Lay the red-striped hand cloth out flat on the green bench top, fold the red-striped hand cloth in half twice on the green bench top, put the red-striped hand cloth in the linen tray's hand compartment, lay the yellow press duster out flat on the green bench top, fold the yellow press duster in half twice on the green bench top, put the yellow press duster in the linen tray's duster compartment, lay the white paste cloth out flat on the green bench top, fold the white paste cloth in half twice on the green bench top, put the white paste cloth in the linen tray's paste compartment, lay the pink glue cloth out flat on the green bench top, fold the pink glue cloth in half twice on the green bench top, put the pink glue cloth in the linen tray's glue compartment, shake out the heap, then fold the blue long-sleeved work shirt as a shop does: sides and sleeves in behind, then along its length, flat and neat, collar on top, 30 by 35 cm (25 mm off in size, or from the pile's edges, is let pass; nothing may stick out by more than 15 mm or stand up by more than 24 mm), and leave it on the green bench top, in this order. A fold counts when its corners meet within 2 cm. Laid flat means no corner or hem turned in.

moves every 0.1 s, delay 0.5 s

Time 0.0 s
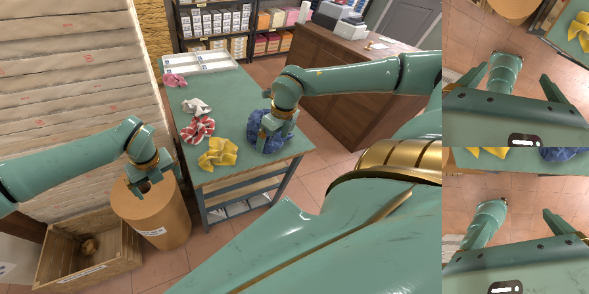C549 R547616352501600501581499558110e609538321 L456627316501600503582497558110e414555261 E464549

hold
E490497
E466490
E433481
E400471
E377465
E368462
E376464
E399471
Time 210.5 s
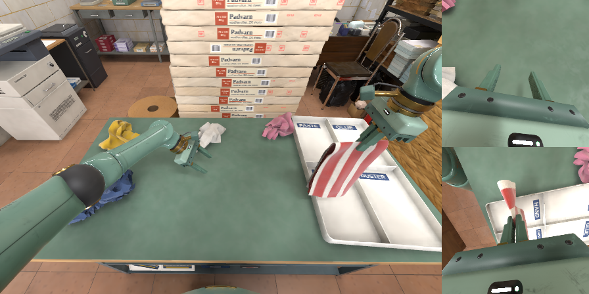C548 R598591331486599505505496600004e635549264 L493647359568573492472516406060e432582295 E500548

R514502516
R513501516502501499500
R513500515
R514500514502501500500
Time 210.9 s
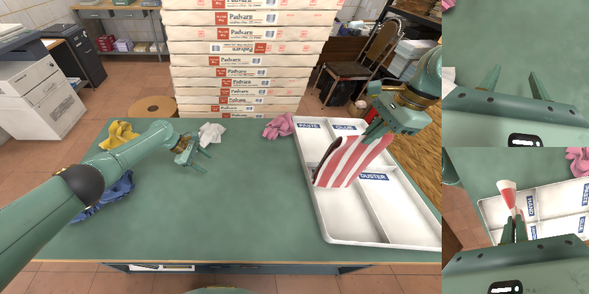C548 R605591337486599507506494600004e634550267 L493647359568573492472516406060e432582295 E500548

R514501515502501500500
R514502515502501499500
R512502513502500499500
R508504508502500499500
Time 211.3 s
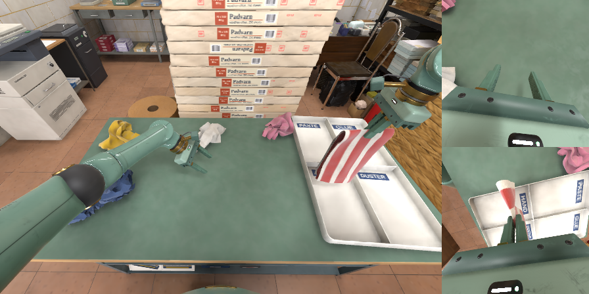C548 R610592344486599509507492599004e632551270 L493647359568573492472516406060e432582295 E500548

R503507504502500500500
R500509502502501500500
R499509501502500500500
R500509501502500500500
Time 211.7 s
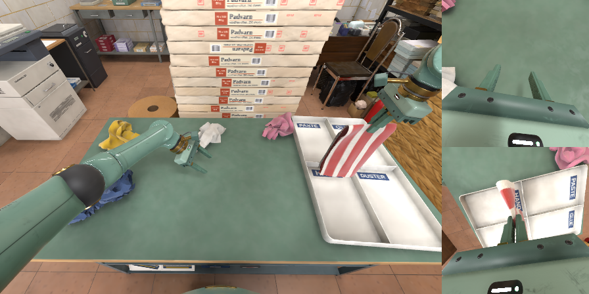C548 R616593350486598511508490599004e629552274 L493647359568573492472516406060e432582295 E500548

R500508501502500500500
R500505501
hold
hold
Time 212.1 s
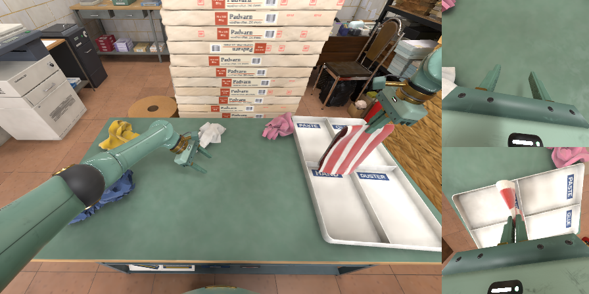C548 R617596352487598514508487599004e628553274 L493647359568573492472516406060e432582295 E500548

hold
hold
hold
R500499499
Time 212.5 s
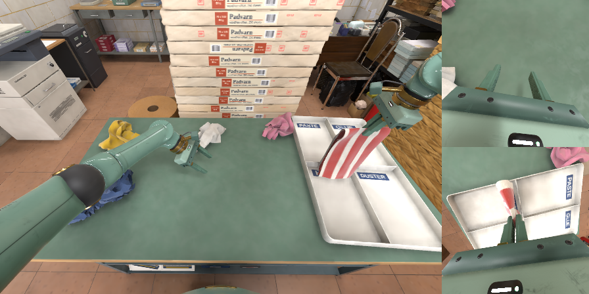C548 R617599353487598516508485599004e629555273 L493647359568573492472516406060e432582295 E500548

hold
hold
hold
hold
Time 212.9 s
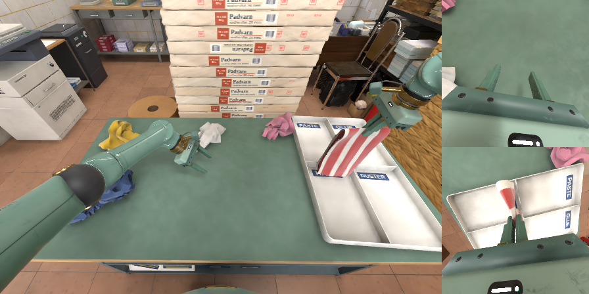C548 R617599353487598516508485599004e629555274 L493647359568573492472516406060e432582295 E500548

hold
hold
hold
hold
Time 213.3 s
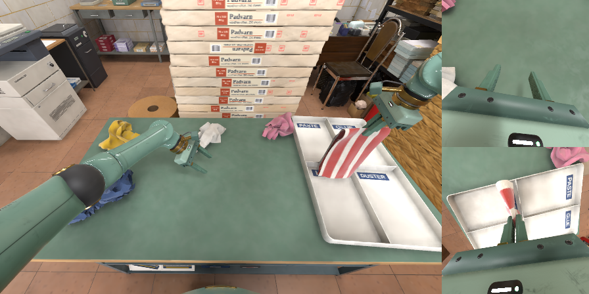C548 R617599353487598516508485599004e629555273 L493647359568573492472516406060e432582295 E500548

hold
hold
hold
hold
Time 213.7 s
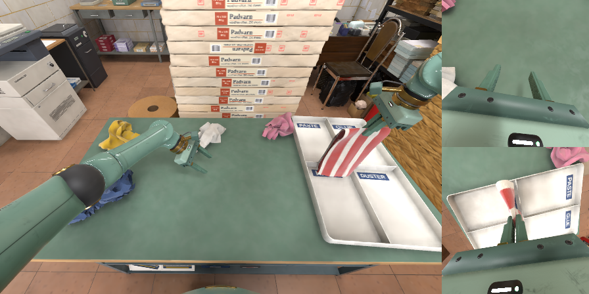C548 R617599353487598516508485599004e629555273 L493647359568573492472516406060e432582295 E500548

hold
hold
hold
R500500506
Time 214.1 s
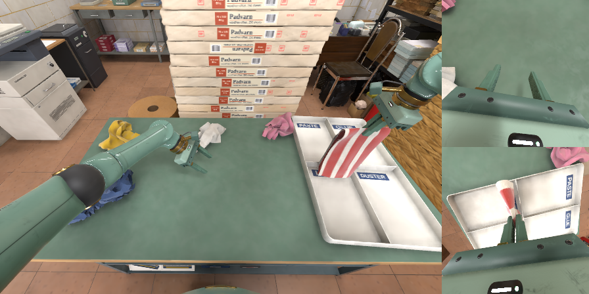C548 R617599353487598516508485599004e629555273 L493647359568573492472516406060e432582295 E500548

R500501513
R500502517
R500503515
R499505506502501500500
R499507496503501499500
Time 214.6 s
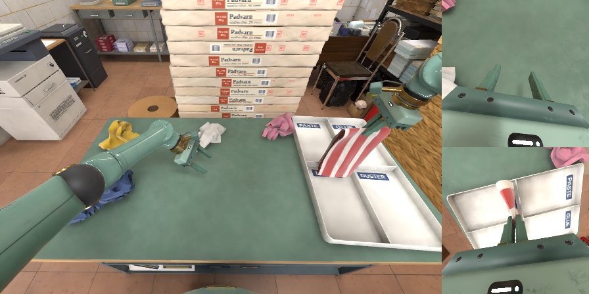C548 R617599353487598516508485599004e629555273 L493647359568573492472516406060e432582295 E500548

R500509490503500499500
R500510489503500500500
R500510489503500501500
R499510489503500500500
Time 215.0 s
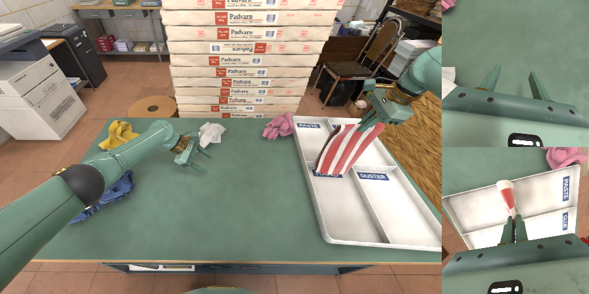C548 R617601359486598516508485599004e624555279 L493647358568573492472516406060e432582295 E500548

R498511487504500500500
R498512485505500500500
R499513484505500500500
R499514484504500500500
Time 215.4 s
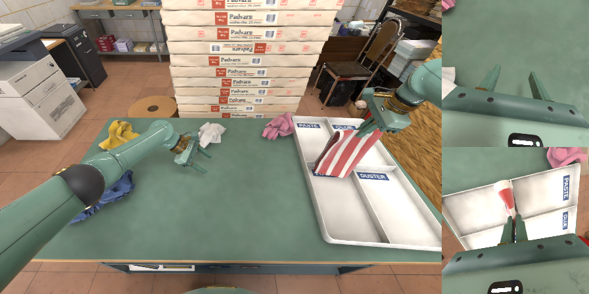C548 R617606355487597521508480598004e628558273 L493647359568573492472516406060e432582295 E500548

R499514484504499500500
R499514484505500500500
R499514483505500500500
R500514482505500500500
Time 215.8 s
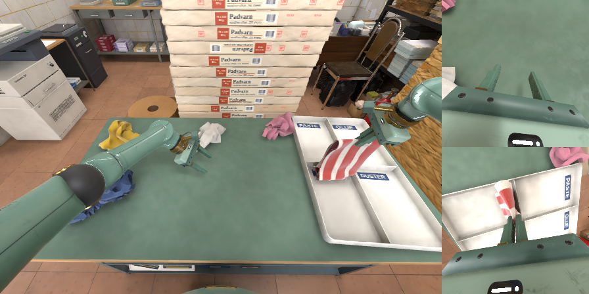C548 R616610350488596526508474596004e632559266 L493647359568573492472516406060e432582295 E500548

R499514483505500500500
R499514484505500500500
R499514484504500500500
R499515483504500500500
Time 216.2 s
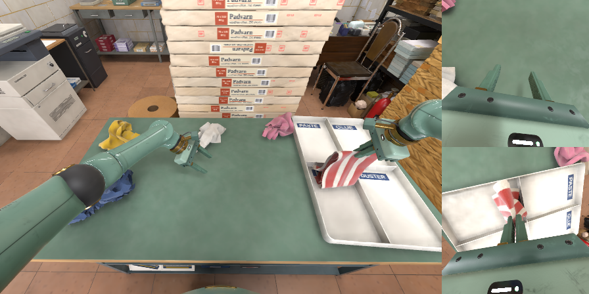C548 R616617342489594533508467594004e637558255 L493647359568573492472516406060e432582295 E500548

R499515483505500500500
R499514483505500500500
R499514482505500500500
R499514482505500500500
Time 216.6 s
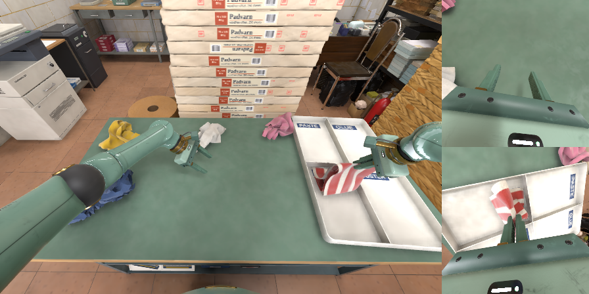C548 R616624336489591540508461592004e640555247 L493647359568573492472516406060e432582295 E500548

R499514482505500500500
R499514483505500499500
R498514482505500499500
R499514482505500500500
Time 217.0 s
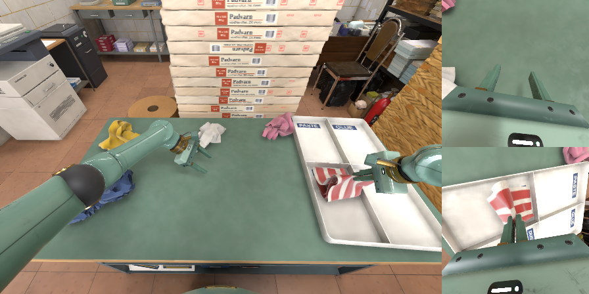C548 R615629329489589545508455589004e641553243 L493647359568573492472516406060e432582295 E500548

R499514482505500500500
R499514482505500500500
R498515482505500500500
R498515483504500499500
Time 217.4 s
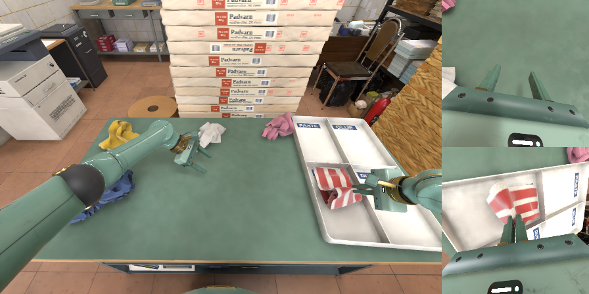C548 R615636322490585552507449586004e642549239 L493647359568573492472516406060e432582295 E500548

R498512486504500499500
R498509489503500500500
R499508490503500500500
R499508490
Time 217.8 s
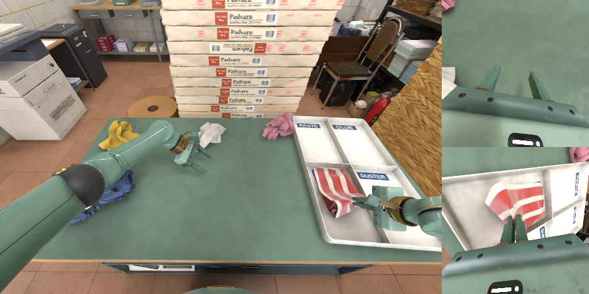C548 R614642314490581557507443582004e643547236 L493647359568573492472516406060e432582295 E500548

R499508490503500500500
R499508490503500500500
R499509490503500499500
R499508490
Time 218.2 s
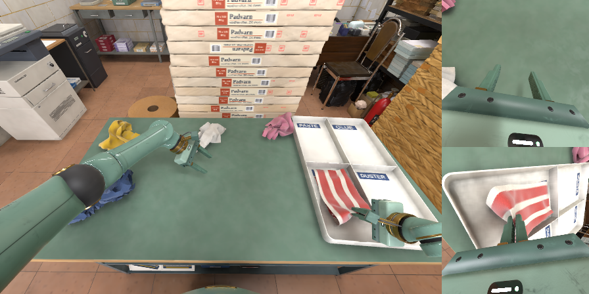C548 R614648308490578562507439579004e643549235 L493647359568573492472516406060e432582295 E500548

R499505494501500500500
hold
hold
hold
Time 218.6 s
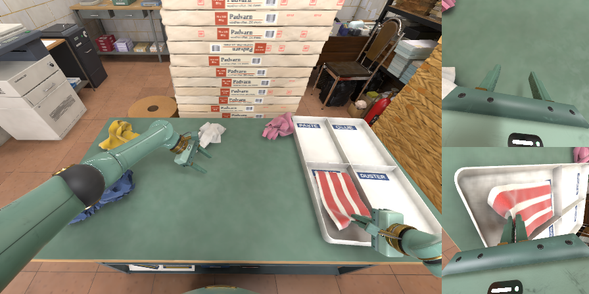C548 R613652304490576564507436576004e642551234 L493647359568573492472516406060e432582295 E500548

R500499500499500500514
R500498500498500500516
R499498500497500500500
R500498500497500501510
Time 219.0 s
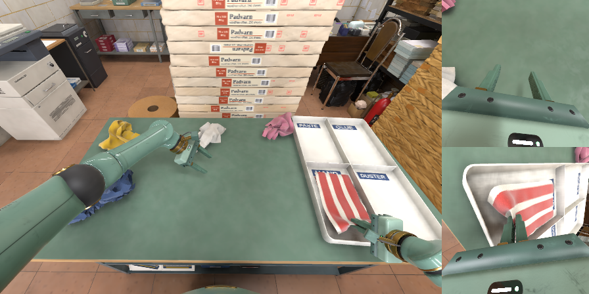C548 R613653302490575565507435576004e642551234 L493647359568573492472516406060e432582295 E500548

R500498501497500501500
R500498500497500500500
R501496496494500500500
R501494493492500500500
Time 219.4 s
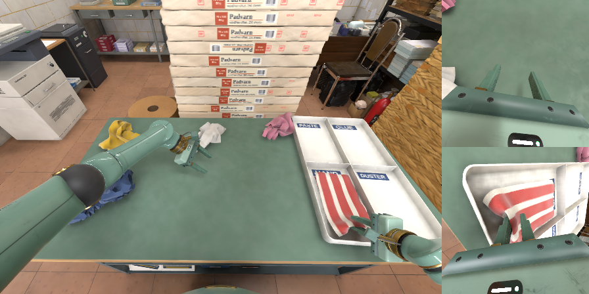C548 R613653302490577563507437577020e642551234 L493647359568573492472516406060e432582295 E500548

R501494491491500500500
R500494490491500501500
R500490489490500501500
R499487488490500501500
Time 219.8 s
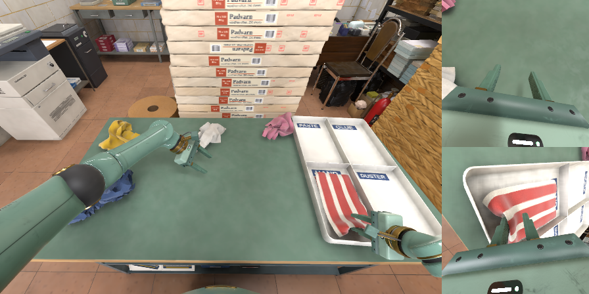C548 R613652302490580559507441580030e643550235 L493647359568573492472516406060e432582295 E500548

R499486487490500501500
R500486489490500501500
R506483499490500500500
R510480509489500501500
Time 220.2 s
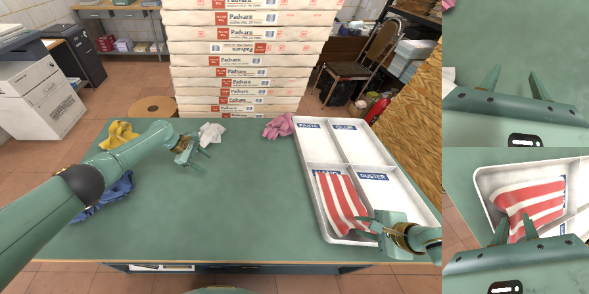C548 R613648298489588547508454588030e643544234 L493647359568573492472516406060e432582295 E500548

R511479514488500501500
R510479515488500502500
R510479515488500502500
R510480514489500501500
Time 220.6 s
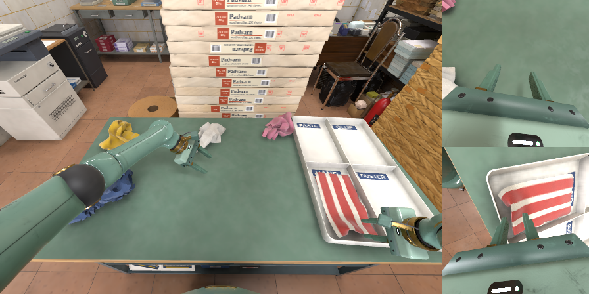C548 R614642295489593534508467594030e643537235 L493647359568573492472516406060e432582295 E500548

R506487508493500501500
R502495503
hold
hold
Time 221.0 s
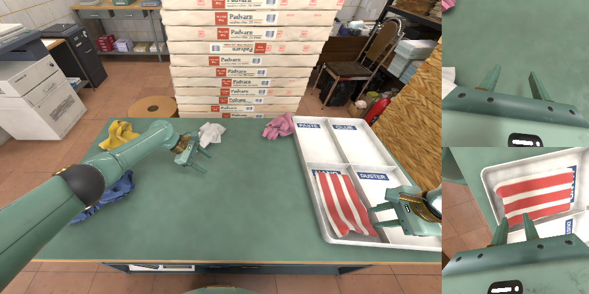C548 R619634300487597519508482598030e643537235 L493647359568573492472516406060e432582295 E500548

R491512503498500497490
R483525507496500495480e496541512
R479531510496501494500
R478530511496500493490
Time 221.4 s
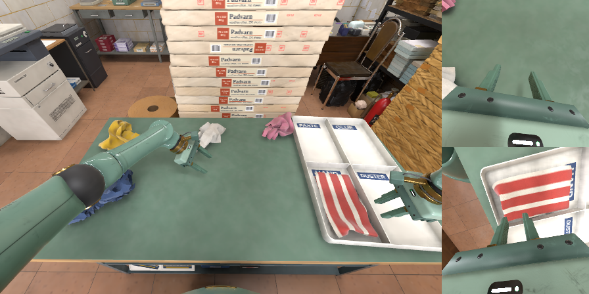C548 R621629304486598511508490599030e643541237 L493647359568573492472516406060e432582295 E500548

R478529509496500493500
R479528508496500494500
R487523504
R494518500
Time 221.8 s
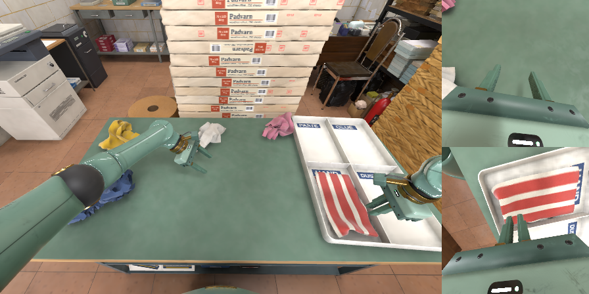C548 R615637306492599507508494600010e641554241 L493646358568573492472516405060e431582295 E500548

R499516496
R500516496
R500516497
R499515497
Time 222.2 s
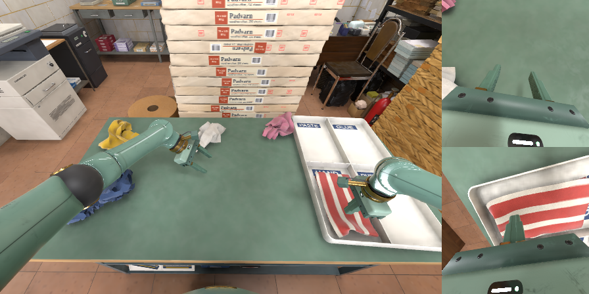C548 R607649309499600501508499600000e636570248 L493646358568573492472516406060e431582295 E500548

R499509494
R499503490
R500500487
R499500487
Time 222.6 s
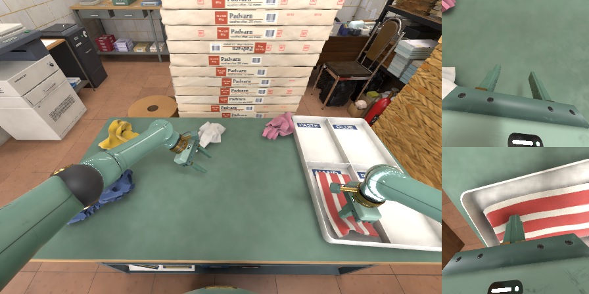C548 R607655308499600501508499600000e634572248 L493646358568573492472517406060e431582295 E500548

R499500488
R499500488
R499500488
R499500487
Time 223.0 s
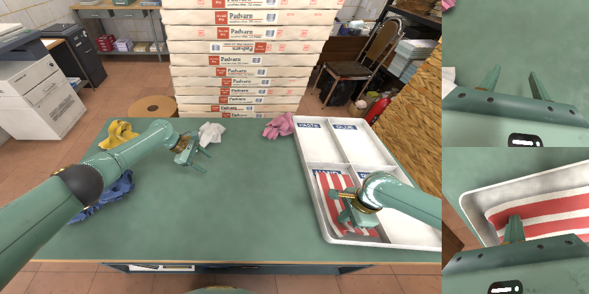C548 R607659305499600501508499600000e634573246 L493646358568573492472516406060e431582295 E500548

R499500487
R499499488
R500492492
R500484496
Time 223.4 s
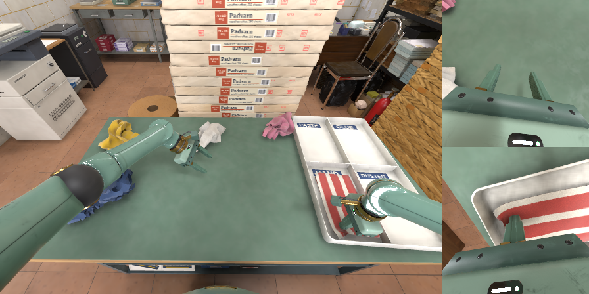C548 R606659300499600502508499600000e636571244 L493646358568573492472516406060e431582295 E500548

R500480499
R500480500
R500481500
R499480502500500500514
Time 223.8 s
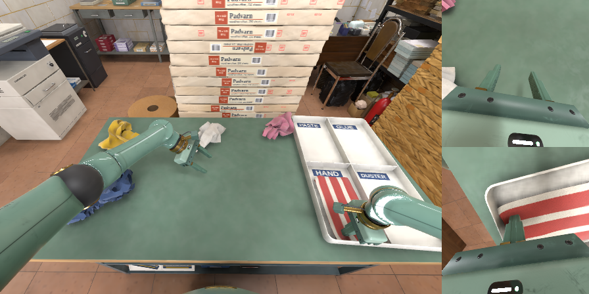C548 R606658295499600501508499600000e637568241 L493646358568573492472516406060e431582295 E500548

R495476512500501500510
R492471521499500500514
R490468525499500500500
R489468525500500500515
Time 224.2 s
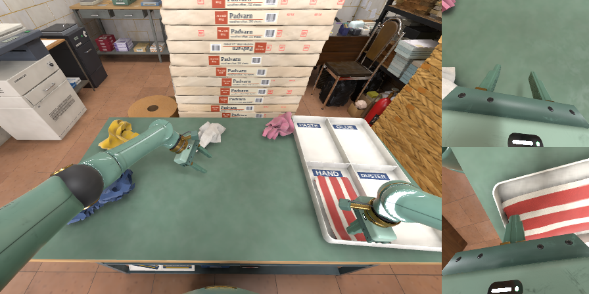C548 R606649295500600501508499600000e640561240 L493646358568573492472516406060e431582295 E500548

R489469525
R490471523
R493482514
hold
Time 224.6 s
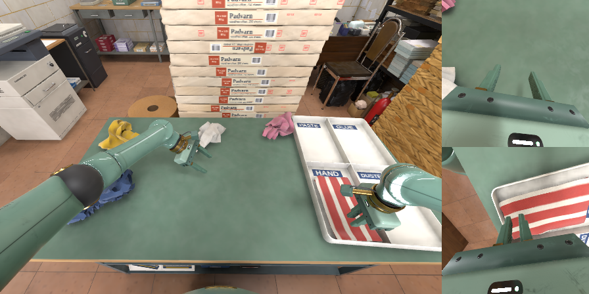C548 R603638302500600501508499600020e639561244 L493646358568573492472516406060e431582295 E500548

R500499500
hold
hold
L500499500
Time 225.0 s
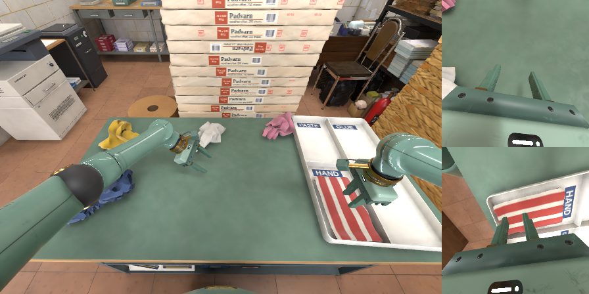C548 R599626311500600501508499600030e637563250 L493646358568573492472516406060e431582295 E500548

hold
R500499499e501503500 Le495503501
Re502505501 Le491507501
Re502506501 Le488510501
Re503506502 L499498500e487511502
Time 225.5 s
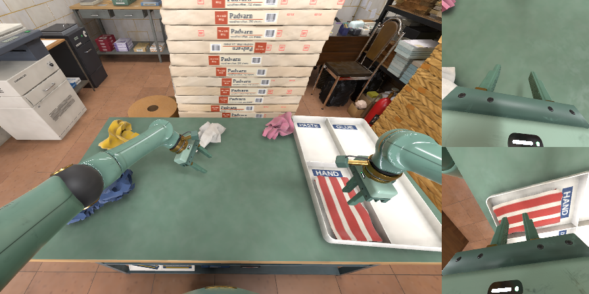C548 R599626311500600501508499600030e637563250 L493646358568573492472516406060e431582295 E500548

Re503507502 Le487512502
Re503508502 Le487513503
Re503509502 Le487513504
R500499500e503510502 L500499500e487514504
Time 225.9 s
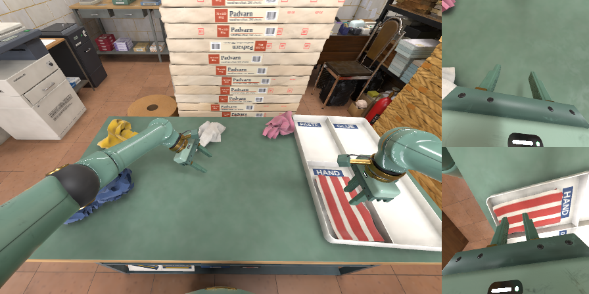C548 R599624311500600501508499600030e637562250 L493644358568573492472516406060e430581295 E500548

Re503510502 Le487514505
Re503511503 Le487514505
Re503511503 Le488514505
Re502511503 Le489514505
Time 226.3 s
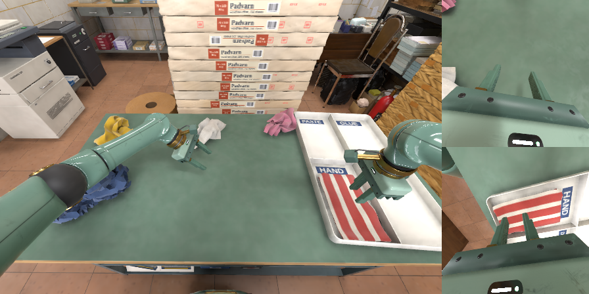C548 R599616308500600501508499600030e639558248 L493635356568573493472517406060e422580294 E500548

Re502512503 Le490514505
Re502512503 Le490513506
Re502512503 Le491513506
Re502512503 Le491513506
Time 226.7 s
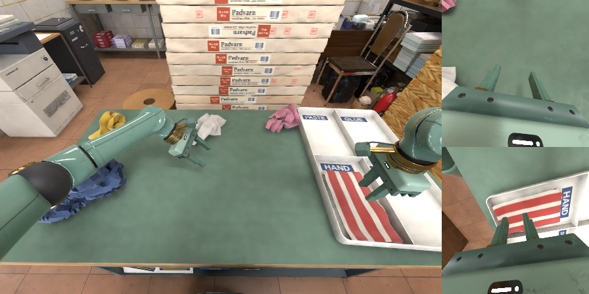C548 R599607305500600501508499600030e640553246 L493626353568573493472517405060e417577293 E500548

Re501513504 L500500499e492513506
Re501513504 Le493512506
Re501511503 Le494510506
R500501499e501508503 Le496508505
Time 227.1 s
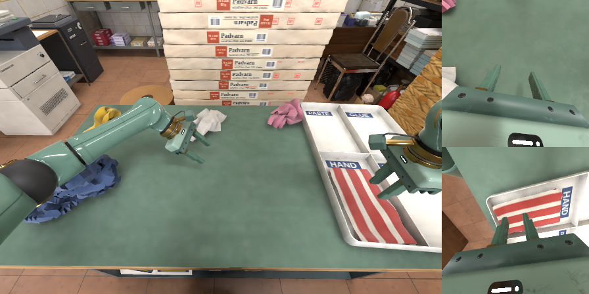C548 R599599303500600501508499600030e641549244 L493618350568573493472517406060e413573292 E500548

Re500506502 L500500500e497506503
hold
R500501500e500503502 L500501499e499503501
hold
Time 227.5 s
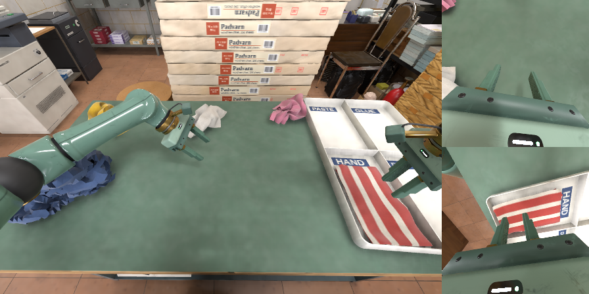C548 R599590299500600501508499600030e642545241 L493610346568573493472517406060e410570290 E500548

hold
hold
hold
L488495504502496503492
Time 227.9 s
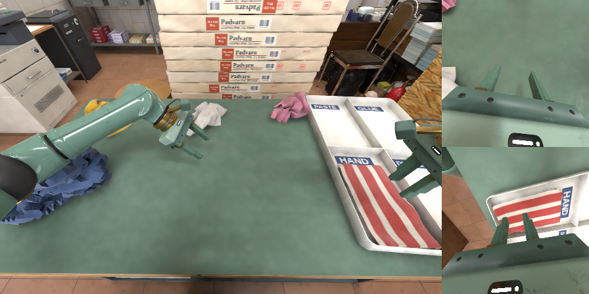C548 R599587298500600501508499600030e642545240 L493606345568573493472517406060e408569290 E500548

L476489509504491507484
R499499499 L469486512505489508500
L469486512504489508492
L470486512504489508500
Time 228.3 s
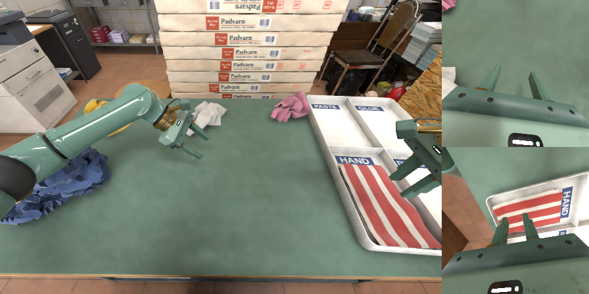C548 R599587297500600501508499600030e642545240 L493606345568573492472517406060e408569290 E500548

L471486511505489509492
L470485511505489509500
L469485512504489509492
L470486512504489508500
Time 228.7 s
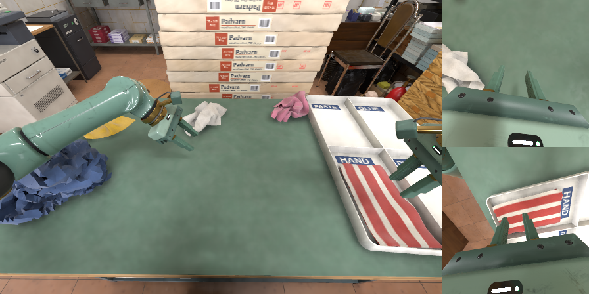C548 R599586297500600501508499600030e642545240 L481601349560580506484520403036e401563288 E500548

L471488513505489508497
L467497518505489508500
L463508523504490508496
L461514526503491507500
